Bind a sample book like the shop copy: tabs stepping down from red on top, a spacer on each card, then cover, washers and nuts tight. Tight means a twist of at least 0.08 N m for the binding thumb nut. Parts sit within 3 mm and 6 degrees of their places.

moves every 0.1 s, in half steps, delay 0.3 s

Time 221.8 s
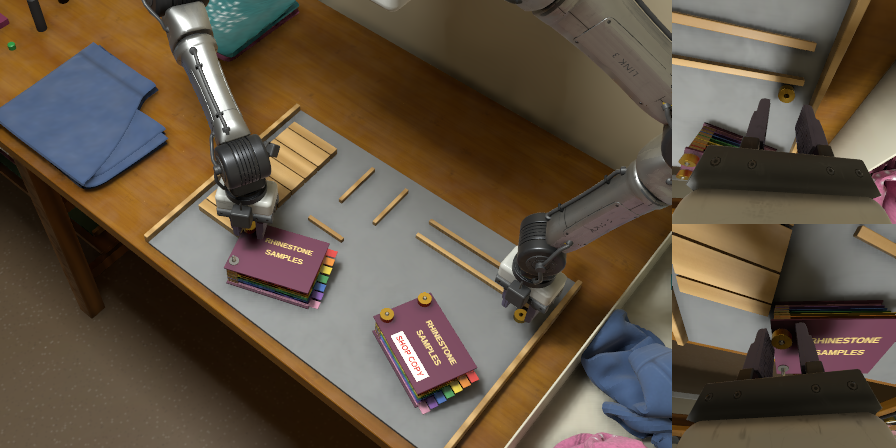C554 R463825480499600500600501494030e432746548 L578829444500600500577500436034e614709437

R503498499500380500500
R501500498501380498500
R500500500501380498500
R500498500500380500500e459470435
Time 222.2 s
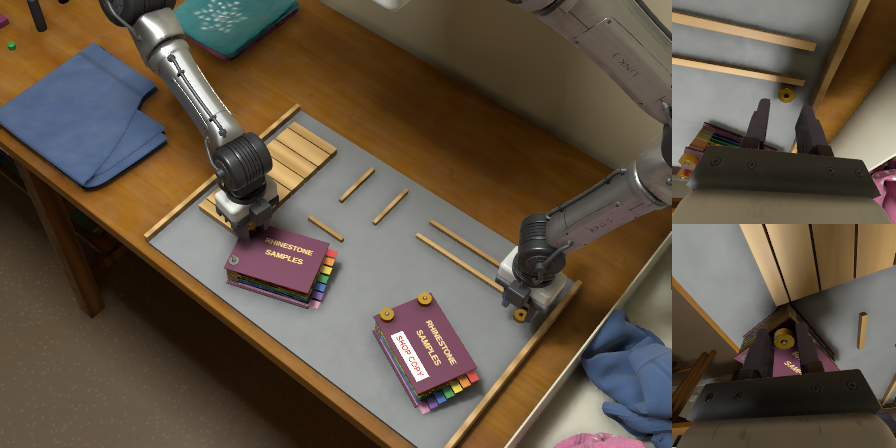C554 R463825480500600499568501573030e419743538 L578829444500600500577500436034e614709437

R502498501500380500500
R499498497500380500500
R500500500502378501500
R500500500502384501500
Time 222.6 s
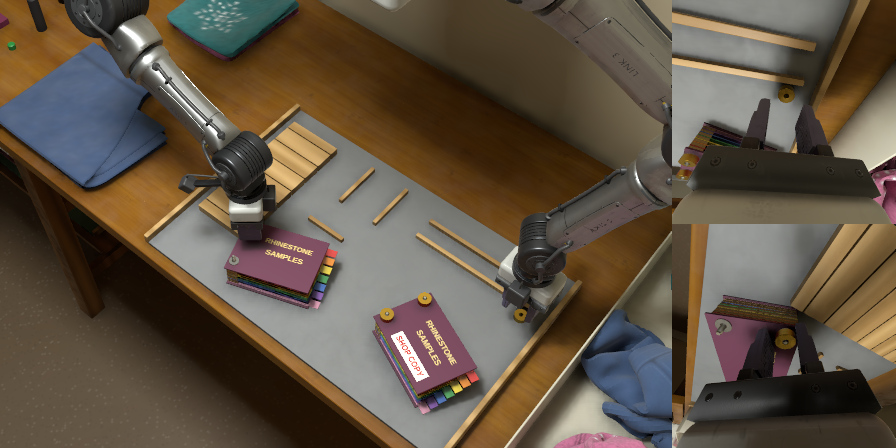C554 R464825480500600500486500599030e410737526 L578829444500600500577500436034e614709437

R500498500501410498500
R500498500501440498494
R500498500500470500500
R501500498500490500500
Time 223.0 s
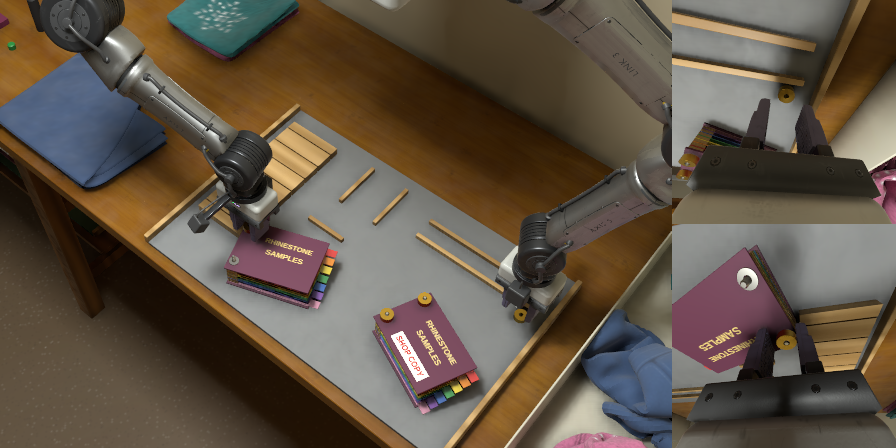C554 R464825480500600500415500552030e405731511 L578829444500600500577500436034e614709437

R500500500
R500500500500500500494
hold
R500500500500500500494
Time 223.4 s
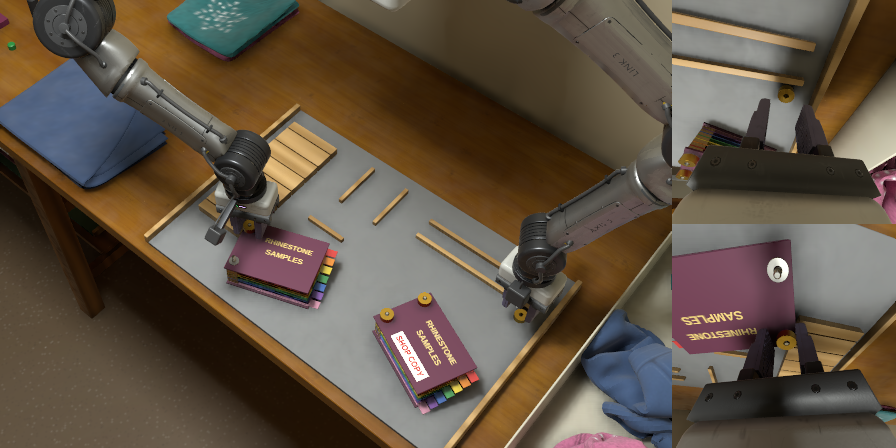C554 R464825480500600500404500526025e404728507 L578829444500600500577500436034e614709437

hold
R500500500500506500500
R502500501500534500500
R503500499500568500500
R503502499500596500500
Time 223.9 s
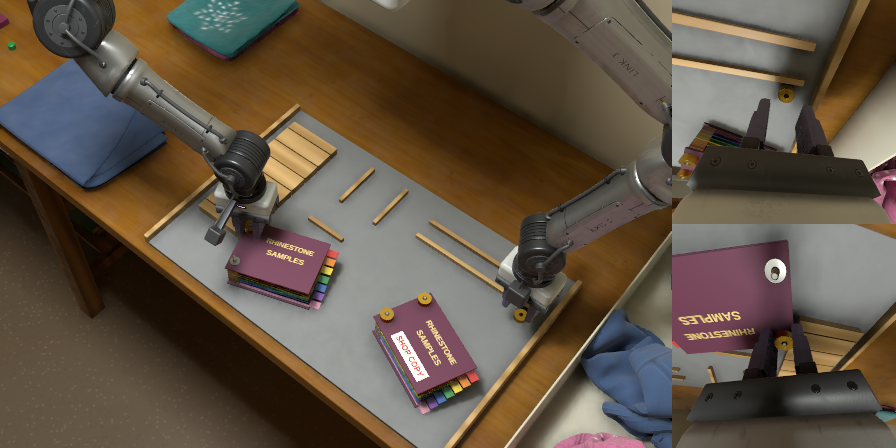C554 R464825480500600500404500527021e404728507 L578829444500600500577500436034e614709437

R500502500500612500500
R500502500500618500500
R500502500500618500500e525528561
R501504498500618500500
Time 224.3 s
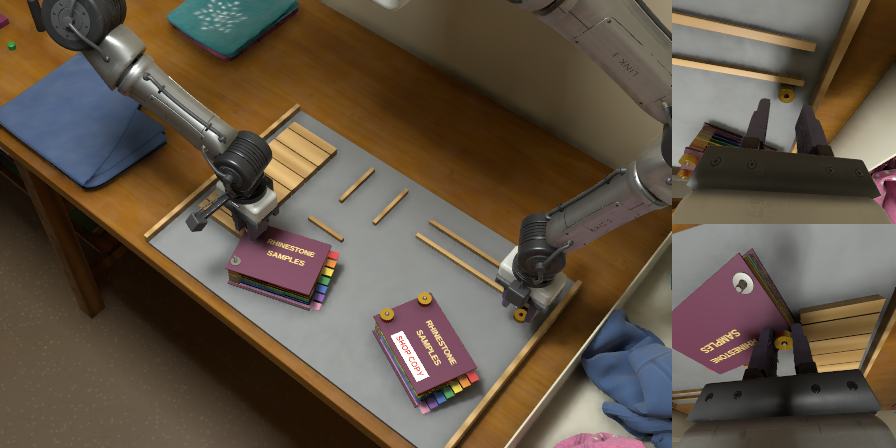C554 R464825480500600500431500572021e406732514 L578829444500600500577500436034e614709437

R501504498500620500500
R501504498500620500500
R501504498500620500500
R501504498500618500500
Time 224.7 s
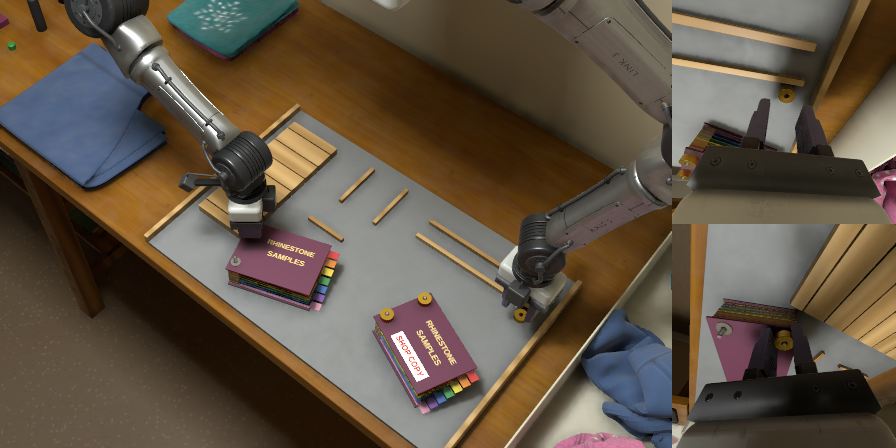C554 R464825480500600500511500599021e411738528 L578829444500600500577500436034e614709437

R501506498500618500500e552520546
R501506498500620500500
R499506497499620502500
R499506497499620502500
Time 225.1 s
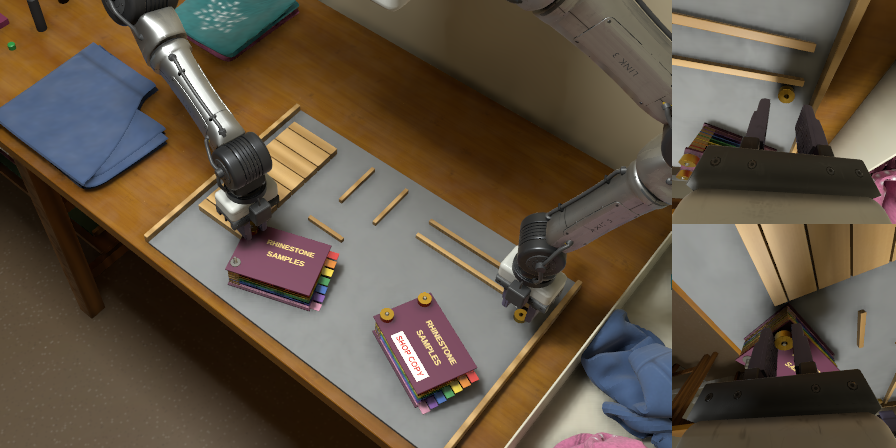C554 R463825480500600500583500555021e421743540 L578829444500600500577500436034e614709437

R498506499500620500500e570510531
R498506499500620500500
R498508499499618502500
R498508499499618502500
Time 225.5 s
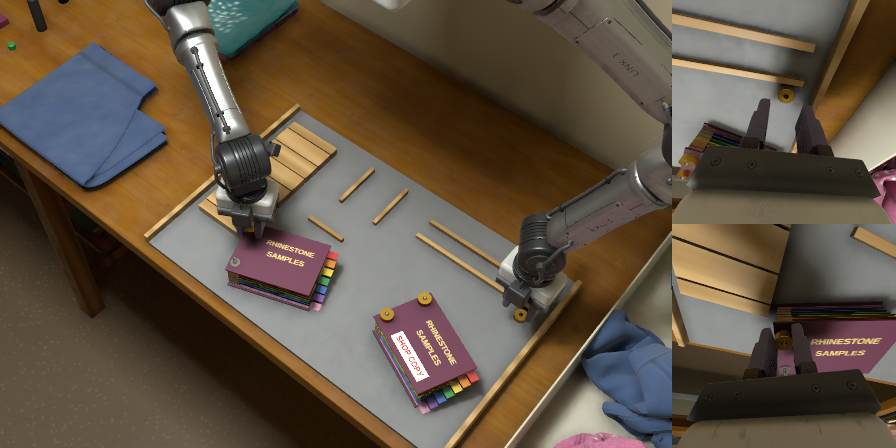C554 R464825480500600500596500471021e434747549 L578829444500600500577500436034e614709437

R497508501500616500500e581500512
R497508501500604500500e571498504
R496508502500590500500e564496500
R496508502502576501500e558496496
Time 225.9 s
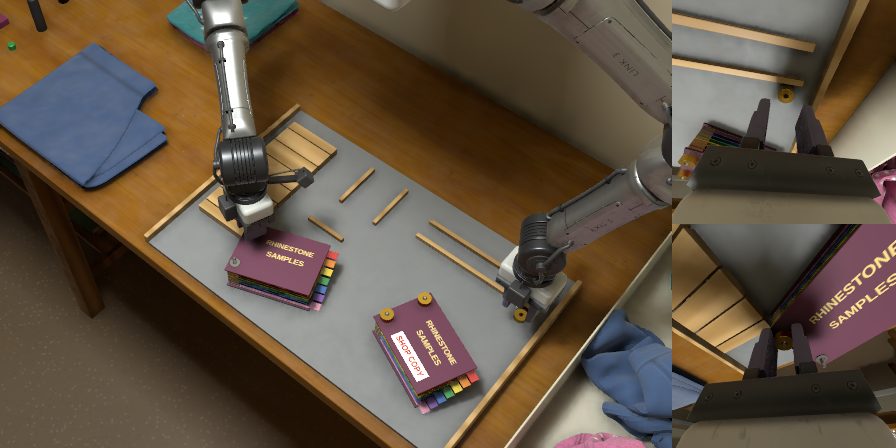C554 R464825480500600500539500408021e451748555 L578829444500600500577500436034e614709437

R498508503502568501500e551496492
R501508503500558500500
R502508504500550500500
R503506502500544500500
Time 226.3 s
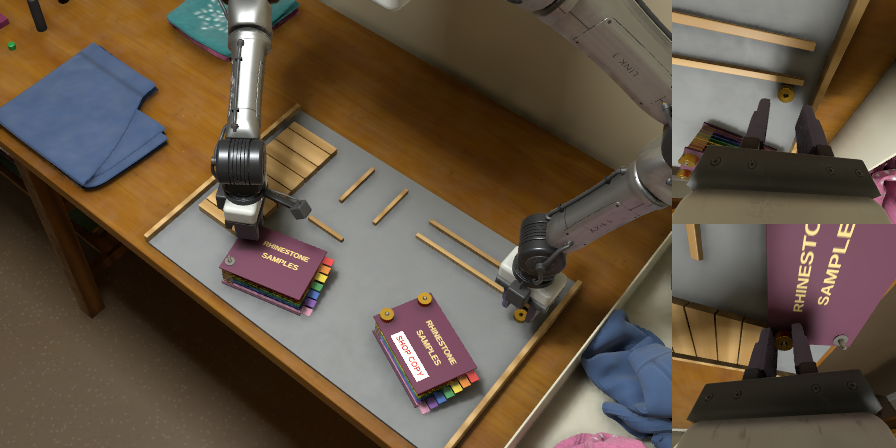C554 R463825480500600500477500403022e465747555 L578829444500600500577500436034e614709437

R504506500500536500500
R504506500501520498500
R504504500
hold
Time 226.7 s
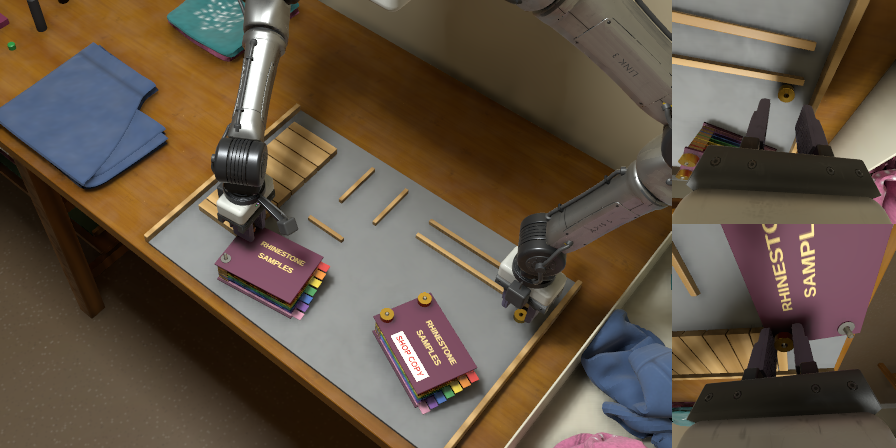C554 R463826480499600500444500417023e473746554 L578829444500600500577500436034e614709437

R504504500500500500500
hold
hold
hold
R504504500500498500514
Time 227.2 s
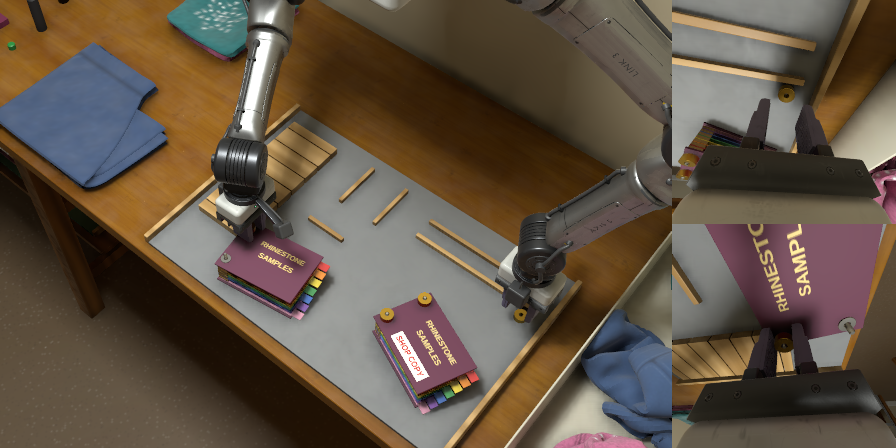C554 R463826480500600500439500420022e475746553 L578829444500600500577500436034e614709437

R504504500500498500508
hold
hold
hold
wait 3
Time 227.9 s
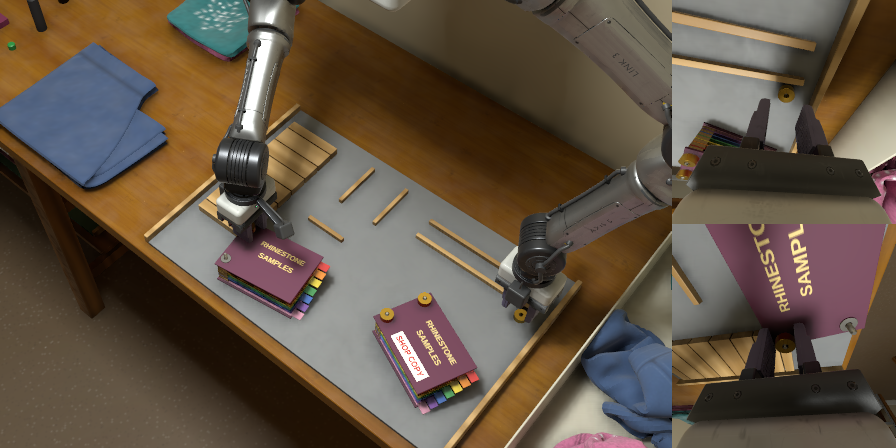C554 R463826481499600501439500420030e476746553 L578829444500600500577500436034e614709437

hold
R498480499
R499460502
R503454523e507492536
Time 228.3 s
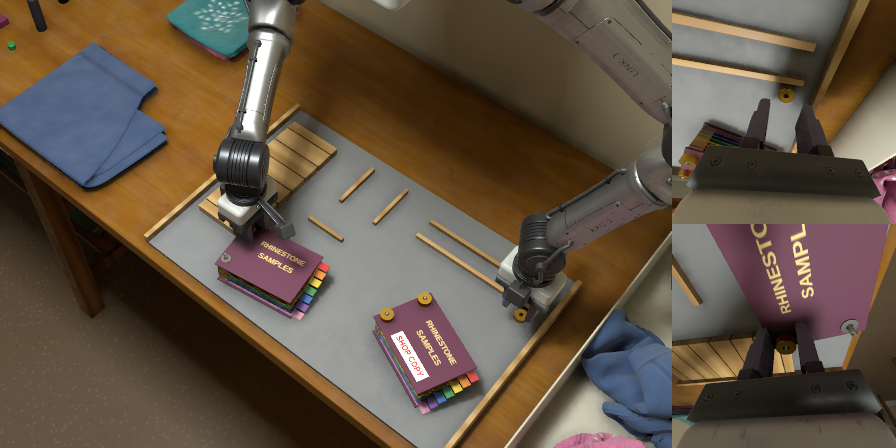C554 R463826480499600501440500420030e476746553 L578829444500600500577500436034e614709437

R506458550
R509472588
R514488619
R517498639e504452620
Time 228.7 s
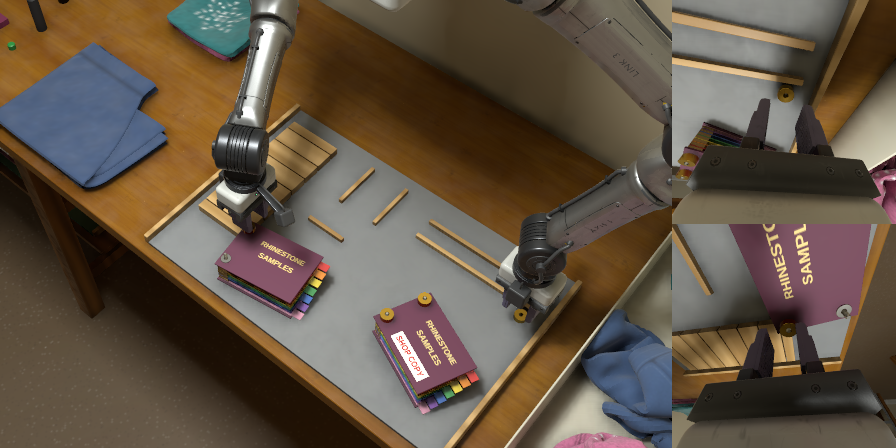C554 R464818483499600500440500420030e477745557 L578829444500600500577500436034e614709437

R517502639e497446616
R511506624e495446596
R512510604e495452576 L501500498
R506508573
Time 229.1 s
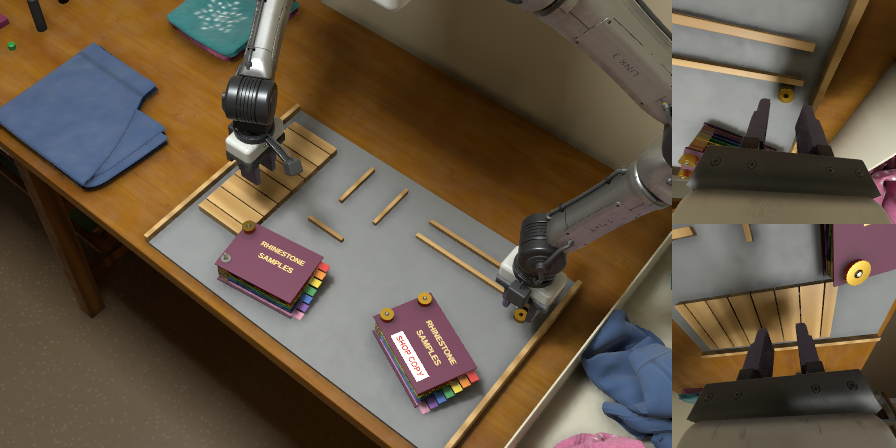C554 R466816508499600500440500420030e479737578 L578829444500600500577500436034e614709437

R504504544
R502500517
R501500505
hold
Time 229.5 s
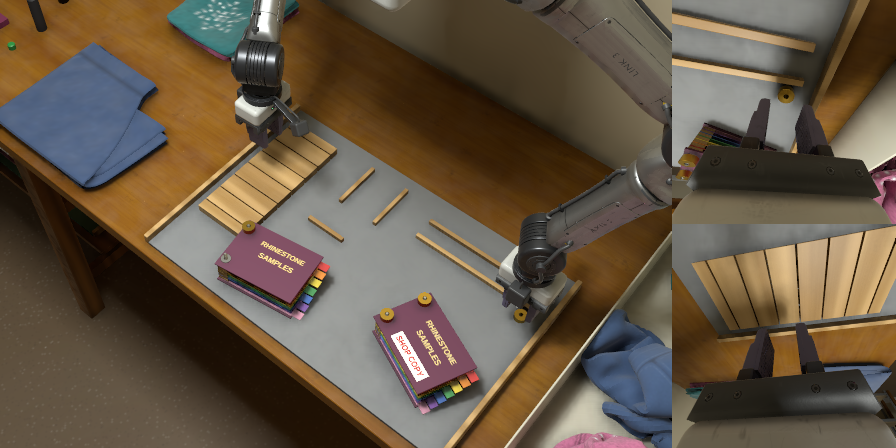C554 R468817528499600500440500420030e478727595 L578829444500600500577500436034e614709437

hold
hold
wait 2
L500508500
L502518501
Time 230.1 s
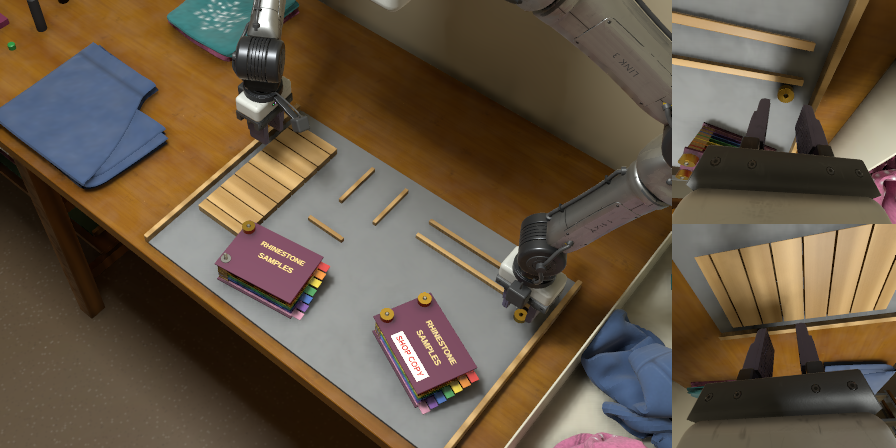C554 R469817529499600500440500420030e478726597 L578829444500600500577500436034e614709437

L500534500
L500542500498500499500
L498538499
L500528500
L501514498
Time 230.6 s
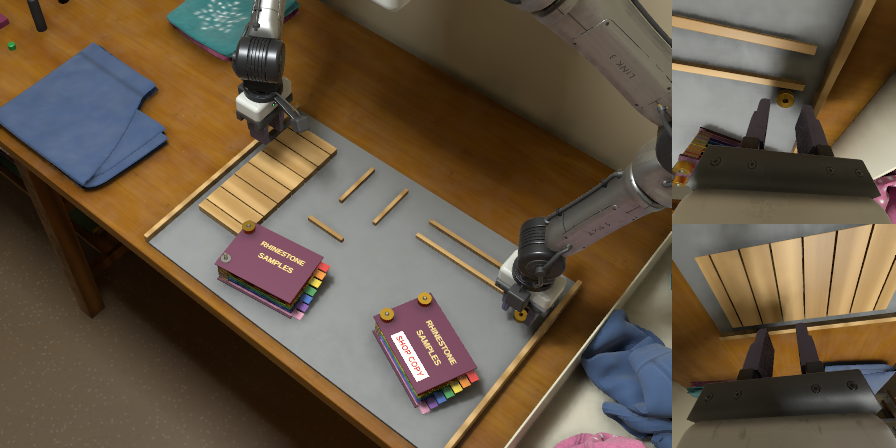C554 R469817529499600500440500420030e478726597 L579833444500600500577500436034e613712438

hold
hold
L500500500500500500466
hold
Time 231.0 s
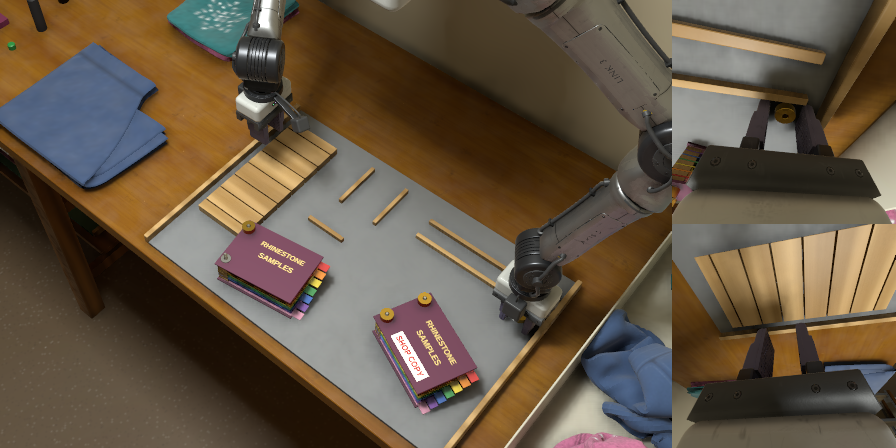C554 R469817529499600500440500420030e478726597 L578839444500600499577499436034e609717440

hold
hold
hold
hold
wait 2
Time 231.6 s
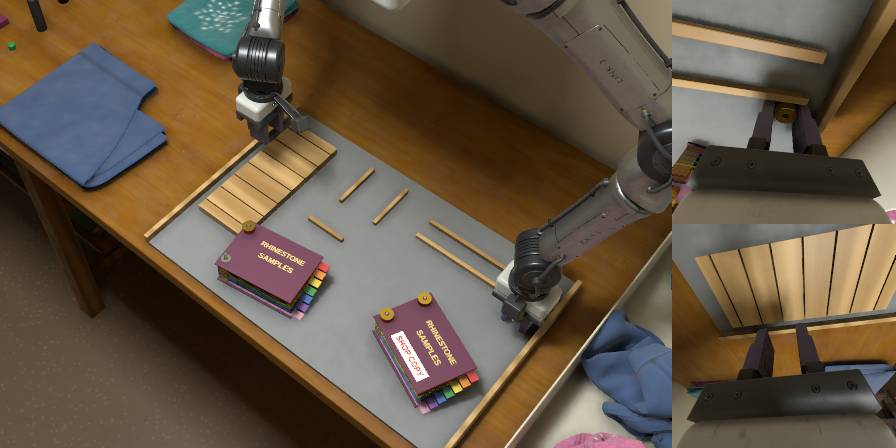C554 R469817529499600500440500420030e478726597 L578839444500600499577499436023e609717440

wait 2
L498484496
L491466492
L475448488
L452440486
L418438490
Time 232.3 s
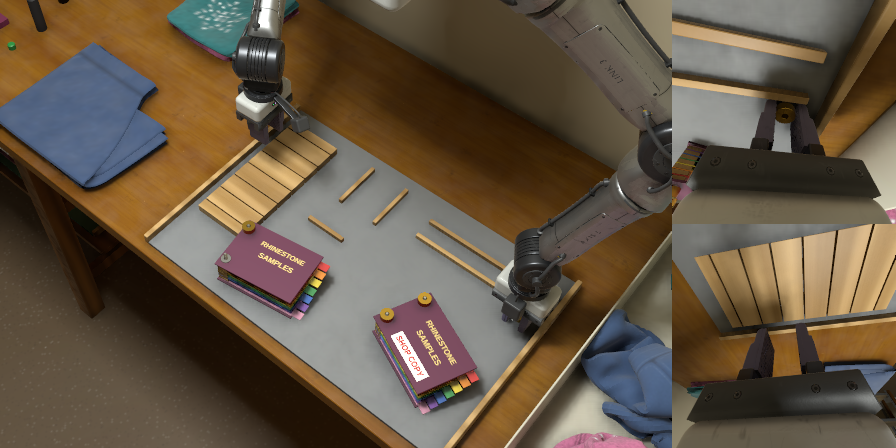C554 R468817529499600500440500420030e478726597 L578838443500600499577499436022e610716440

L389444496e482508476
L371452504
L366460508
L366470515
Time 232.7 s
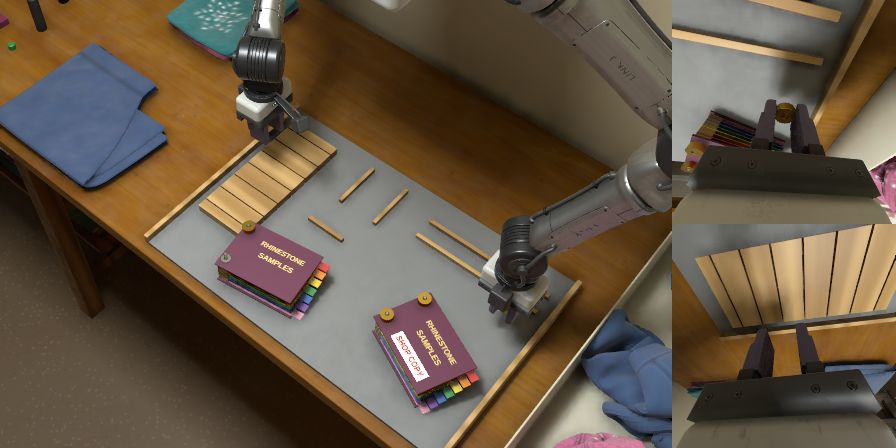C554 R469817529499600500440500420030e478726597 L568826441501600499577499436022e612711435

L366478515
L366484520500504500500
L366486520500508500500
L364488523500520500500e402564506
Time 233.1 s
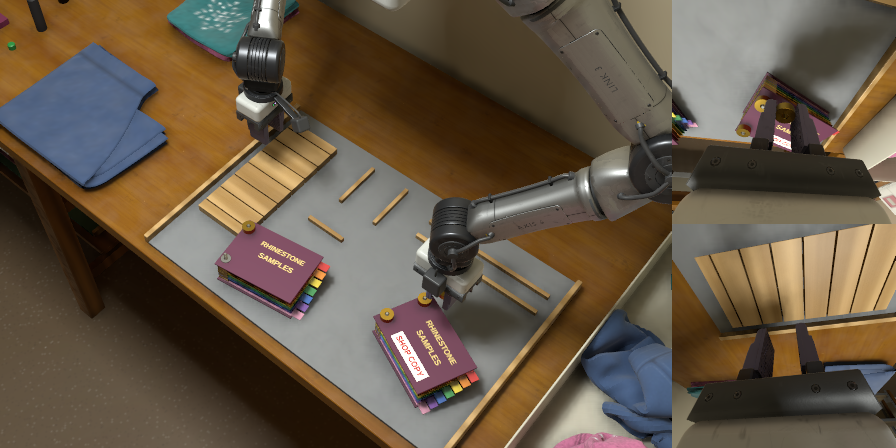C554 R469817529499600500440500420030e478726597 L541817442501600499577499436022e604720435

L364490528500536500500
L366494531500544500500
L370500538502546501500
L368504541502546501500
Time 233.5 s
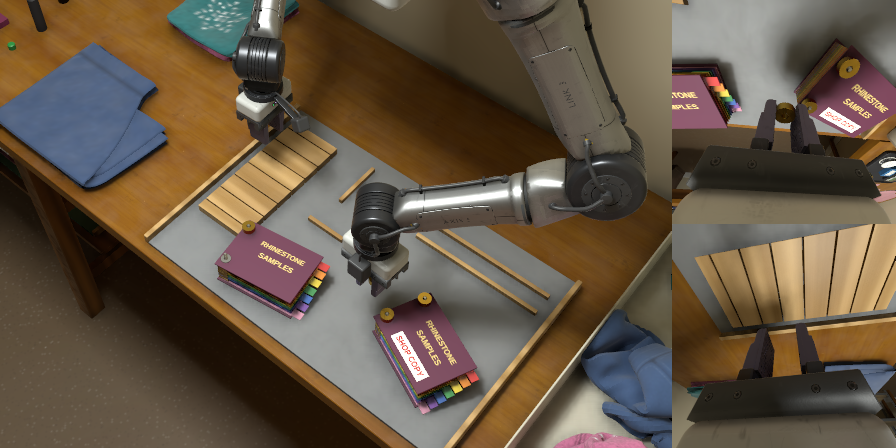C554 R469817529499600500440500420030e478726597 L512814447501600499572499431022e586734438

L367506543500546500500
L371510543500546500500
L380514544500542500500e371508511
L400516537500528500500
